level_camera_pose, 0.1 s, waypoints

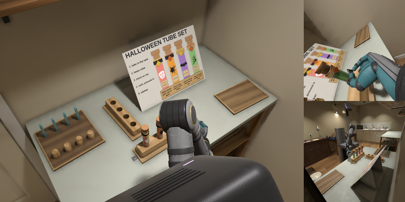R 170 863 671, -57 8 82, 78 38 50, 2, tips 15 27 91, 15 47 93, 5 37 57. Base. Camera 960, 0 74 67, 100 0 0
R543716418443508582578538550002t500500500i500500500m500500500 B500500500

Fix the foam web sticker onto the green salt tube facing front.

R541716419444507582578538550000t500502499i501496498m500500501 B500499500
